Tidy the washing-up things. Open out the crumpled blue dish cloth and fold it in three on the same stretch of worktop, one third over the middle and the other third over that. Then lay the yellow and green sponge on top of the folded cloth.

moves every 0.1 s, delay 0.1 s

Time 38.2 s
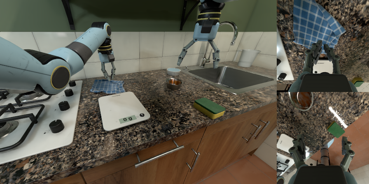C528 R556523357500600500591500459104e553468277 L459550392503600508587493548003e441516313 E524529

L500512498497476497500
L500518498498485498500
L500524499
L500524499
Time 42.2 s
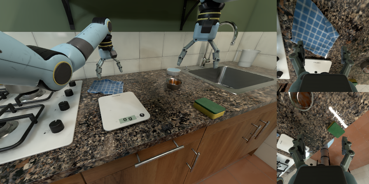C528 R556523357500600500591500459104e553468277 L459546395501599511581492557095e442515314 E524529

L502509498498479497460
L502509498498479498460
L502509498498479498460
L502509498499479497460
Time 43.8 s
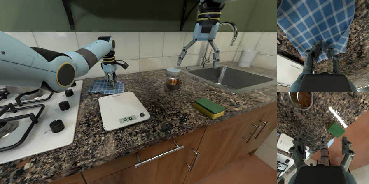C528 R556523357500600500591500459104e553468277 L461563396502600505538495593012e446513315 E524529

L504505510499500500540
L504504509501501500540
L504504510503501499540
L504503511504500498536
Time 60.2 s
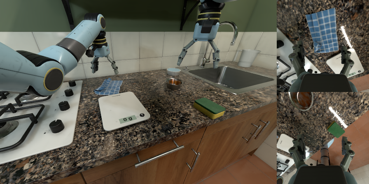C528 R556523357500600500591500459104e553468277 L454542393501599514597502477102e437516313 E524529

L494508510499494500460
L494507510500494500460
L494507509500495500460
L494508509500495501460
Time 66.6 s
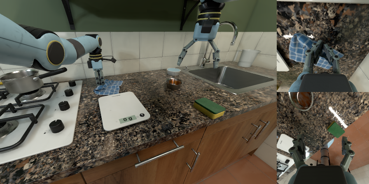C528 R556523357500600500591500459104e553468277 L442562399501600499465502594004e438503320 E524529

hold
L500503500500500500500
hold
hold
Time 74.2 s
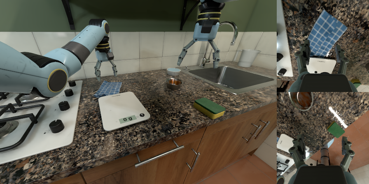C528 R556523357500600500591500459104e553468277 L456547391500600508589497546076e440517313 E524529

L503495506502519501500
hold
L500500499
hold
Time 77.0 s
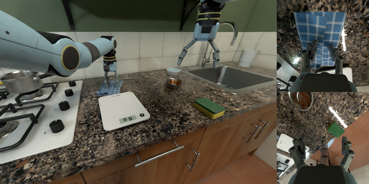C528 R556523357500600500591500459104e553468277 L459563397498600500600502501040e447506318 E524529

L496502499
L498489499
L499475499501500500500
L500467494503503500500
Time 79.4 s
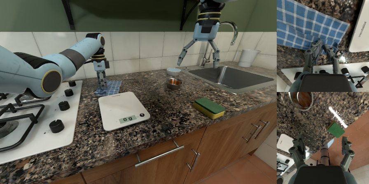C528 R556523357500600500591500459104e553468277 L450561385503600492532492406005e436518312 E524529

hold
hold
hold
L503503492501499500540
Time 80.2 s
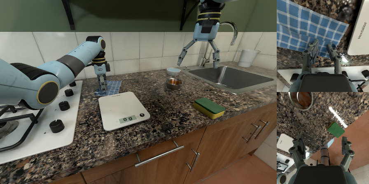C528 R556523357500600500591500459104e553468277 L451563382501600496532496405032e434524308 E524529

L503506490501500500500
L502505493
hold
L500504498
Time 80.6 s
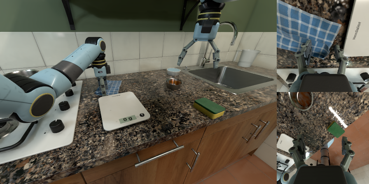C528 R556523357500600500591500459104e553468277 L452563378500600500532500405072e433528304 E524529

L500501499499500500500
L500488499502500500500
L500474501506498499500
L501470505508490497500
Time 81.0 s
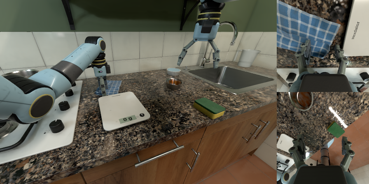C528 R556523357500600500591500459104e553468277 L452562377500600501532501405072e432529303 E524529

L501475508507482496500
L502482512503475496500
L502487514499470496500
L503489514497468497500
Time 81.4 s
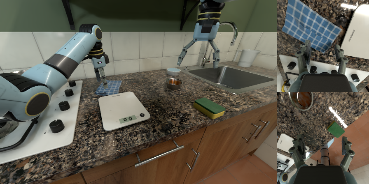C528 R556523357500600500591500459104e553468277 L453551381503599511554508416072e430527305 E524529

L503488513498468497500
L502488513501468497500
L501489513504470498500
L501493508503481499500
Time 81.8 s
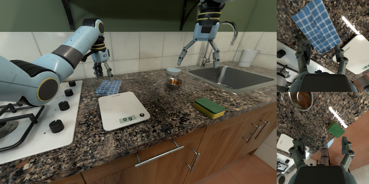C528 R556523357500600500591500459104e553468277 L454546387503599511588503452072e434521310 E524529

hold
hold
hold
hold
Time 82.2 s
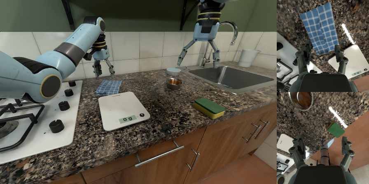C528 R556523357500600500591500459104e553468277 L454544389502599514594503467072e435520310 E524529

L502509515500490500484
L503518530499481501500
L504521534498479501500
L503519531499481501500
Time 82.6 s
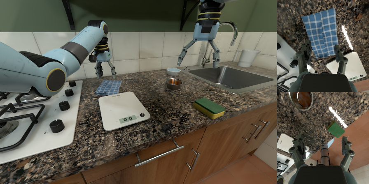C528 R556523357500600500591500459104e553468277 L455550398499599512599503485061e442511316 E524529

L502519522500485501500
L501521512501492501500
L500521505
L500518502501499500500
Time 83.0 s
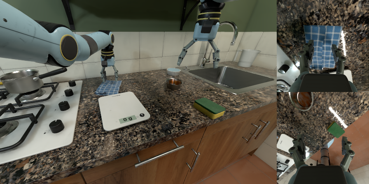C528 R556523357500600500591500459104e553468277 L456558405496599509600503502056e447500321 E524529

L500511501
L500504500
hold
hold
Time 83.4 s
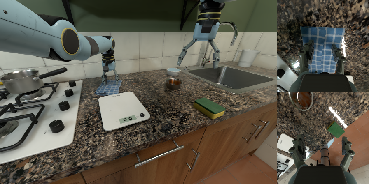C528 R556523357500600500591500459104e553468277 L456563406497599510600503503056e448498322 E524529

L494504500500500500523
L489505500
L490505499500500500500
L495502499
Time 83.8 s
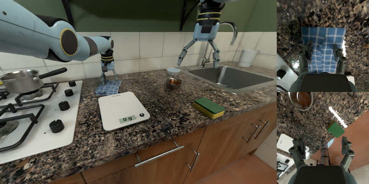C528 R556523357500600500591500459104e553468277 L454563406497599510600503503067e447498322 E524529

L500488499
L502473498
L508467489500502499500
L514470478500503498500
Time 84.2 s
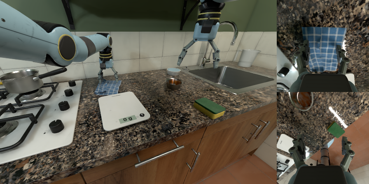C528 R556523357500600500591500459104e553468277 L453556405497599511600503503080e445504319 E524529

L520475468500504498500
L523480466499505497500
L516489477
L506496491
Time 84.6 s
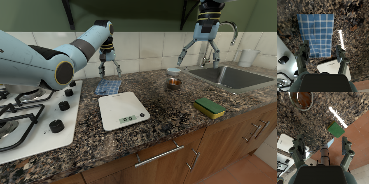C528 R556523357500600500591500459104e553468277 L461547394501599512600500497080e444515314 E524529

hold
hold
L501503501499500500460
L502507503498499500460
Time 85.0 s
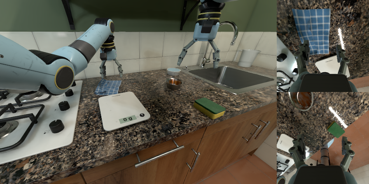C528 R556523357500600500591500459104e553468277 L463546392501599510600499496080e444516313 E524529

L502509504497499500460
L502508504498498500460
L503507504498498501462
L503508503498499501500
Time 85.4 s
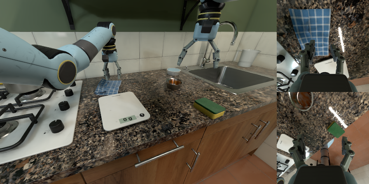C528 R556523357500600500591500459104e553468277 L463549394501600507600499498042e446513315 E524529

L503508503498499500500
L502508504498498500500
L502508504498498500500
L502509503498498500500
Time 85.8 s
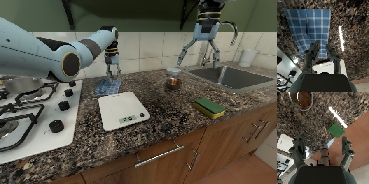C528 R556523357500600500591500459104e553468277 L464553396500600503600500501018e449509317 E524529

L501512502
L501516502499499501500
L501519501
L501517500
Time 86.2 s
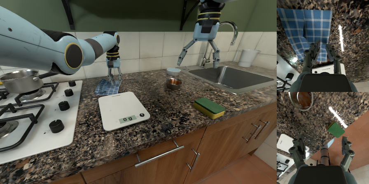C528 R556523357500600500591500459104e553468277 L465559397500600500600500503018e451504319 E524529

L500510500
hold
hold
L500504499
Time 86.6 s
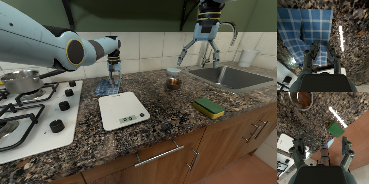C528 R556523357500600500591500459104e553468277 L465563398500600500600500503018e451503319 E524529

hold
hold
L499504499500500500491
L499504499500500500491
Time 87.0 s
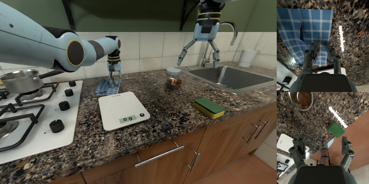C528 R556523357500600500591500459104e553468277 L465563398500600500600500503018e451504319 E524529

L498504499499500500492
L497504499
L497504499500500500495
hold
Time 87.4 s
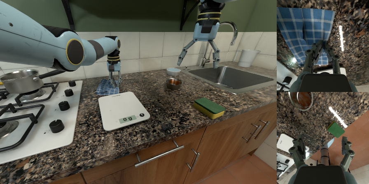C528 R556523357500600500591500459104e553468277 L465563398500600500600500503005e451503319 E524529

L497504499
L497503499
L497503499
L497501499
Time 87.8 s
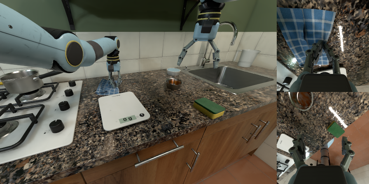C528 R556523357500600500591500459104e553468277 L464563398500600501600500503002e450504319 E524529

L495490498499500497500
L493479499500500493500
L484476499500500489500
L476482498500500487500
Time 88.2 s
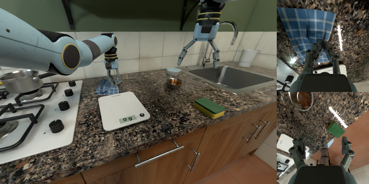C528 R556523357500600500591500459104e553468277 L463559398505600501600495503002e447506318 E524529

L471493499500500487500
L470504499500500487500
L473513498500500489500
L478518498500500492500
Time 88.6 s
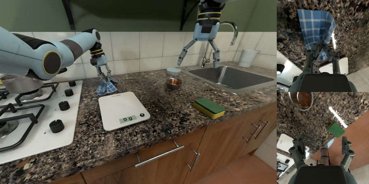C528 R556523357500600500591500459104e553468277 L452556397523597501597477503002e433508317 E524529

L487513499500500496500
hold
hold
hold
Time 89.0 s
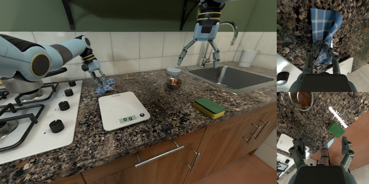C528 R556523357500600500591500459104e553468277 L445561397531595501595469503002e428509316 E524529

hold
L500500500500500499513
hold
hold
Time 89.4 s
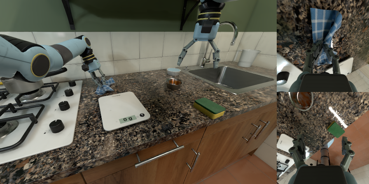C528 R556523357500600500591500459104e553468277 L445561397531595501595469503004e428509317 E524529

hold
hold
hold
L500497499500500501500
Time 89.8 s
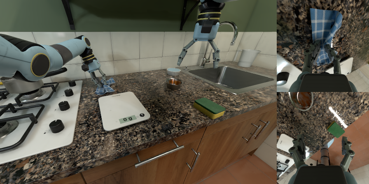C528 R556523357500600500591500459104e553468277 L445561397531595501595469503016e428509317 E524529

L499485498500500506500
L501472497501501512500
L510470493503502514500
L521476489505503513500
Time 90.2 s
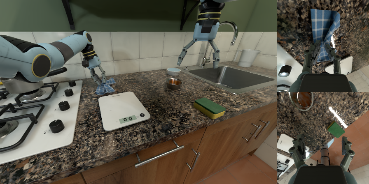C528 R556523357500600500591500459104e553468277 L445555396523597501597477502016e429509316 E524529

L526480487505503513500
L524482487504503513500
L515488492503502508500
L506496497
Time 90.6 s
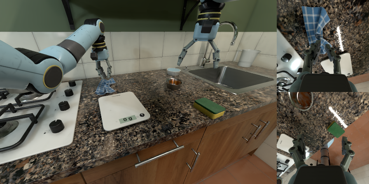C528 R556523357500600500591500459104e553468277 L455545391503600508600497497016e438516313 E524529

hold
hold
L506516488496499500506
L510532478492498501500
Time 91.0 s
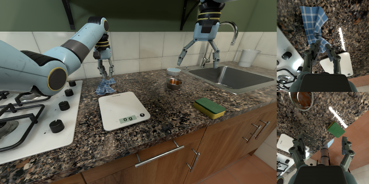C528 R556523357500600500591500459104e553468277 L456545391501600509600499496016e439517313 E524529

L509537481493498501500
L504532490497498500500
L502526495499499500500
L501518498
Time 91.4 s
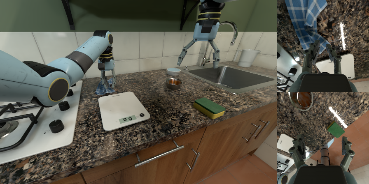C528 R556523357500600500591500459104e553468277 L459559384500600501600500499022e441522309 E524529

L500509499
hold
L500506499
hold
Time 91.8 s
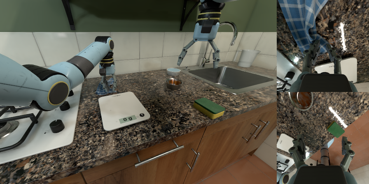C528 R556523357500600500591500459104e553468277 L460563384499600501600501500021e441523308 E524529

hold
L500505499499500499490
L499505499499500499490
L499505499499500499490
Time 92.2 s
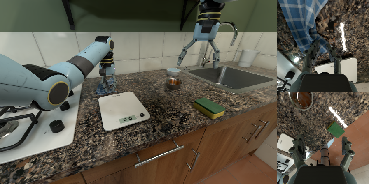C528 R556523357500600500591500459104e553468277 L459563384499600501600501500020e441523308 E524529

L499505499500500499494
L499505499500500499494
hold
L499504499
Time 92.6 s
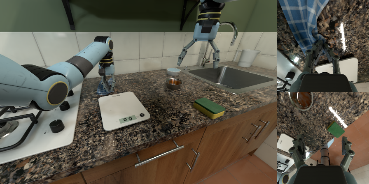C528 R556523357500600500591500459104e553468277 L459563384500600501600500500003e441523308 E524529

hold
L498504499
L497501499
L495490497500494497500
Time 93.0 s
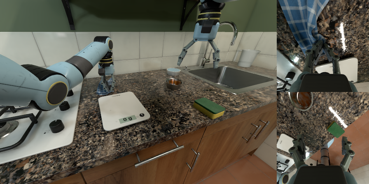C528 R556523357500600500591500459104e553468277 L459563384500600500600500500003e440523308 E524529

L492479496500487494500
L489476496501484492500
L488482495501483492500
L487491495501483492500
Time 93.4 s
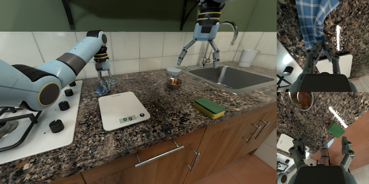C528 R556523357500600500591500459104e553468277 L456556383507600502599493515003e434524308 E524529

L486498496502484493500
L486503495502484494500
L486507494502483494500
L486513495502483495500
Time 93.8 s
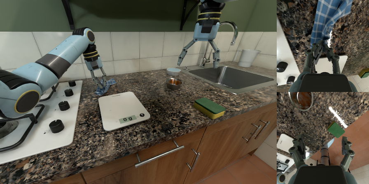C528 R556523357500600500591500459104e553468277 L450555381516598507591482538003e422526303 E524529

L487515495502484496500
L492510497501490497500
hold
hold
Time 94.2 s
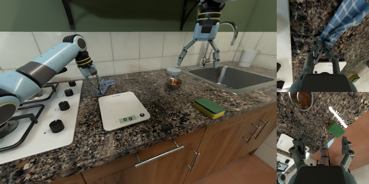C528 R556523357500600500591500459104e553468277 L445560379520597514579476556003e413529297 E524529

L500499499
hold
hold
hold
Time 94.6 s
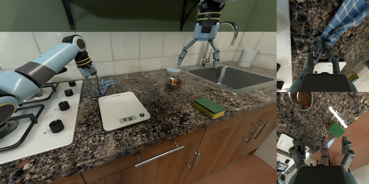C528 R556523357500600500591500459104e553468277 L445560379520597514579476557003e413529297 E524529

hold
hold
L500500500500500500514
hold
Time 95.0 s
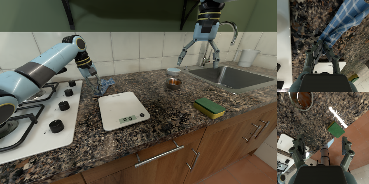C528 R556523357500600500591500459104e553468277 L445560379520597514579476557003e413529297 E524529

hold
L500499499
hold
hold
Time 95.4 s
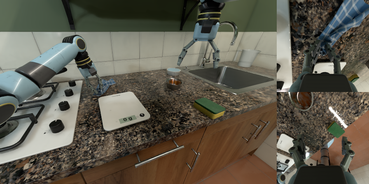C528 R556523357500600500591500459104e553468277 L445560379520597514579476557017e413529297 E524529

L500497500500500501500
L500484504499504505500
L501472509498509509500
L507474520500517510500
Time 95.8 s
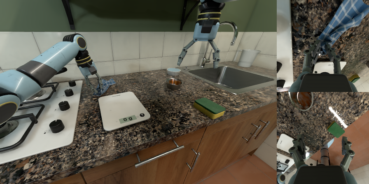C528 R556523357500600500591500459104e553468277 L445556380516598512582480553017e418526302 E524529

L514483531503525509500
L517488536505528509500
L517488537506528509500
L517487537507529509500
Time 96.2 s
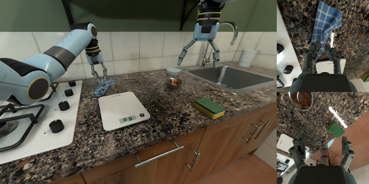C528 R556523357500600500591500459104e553468277 L449549391508599512596489525017e430519311 E524529

L516488534506527509500
L510492521504517506500
hold
hold
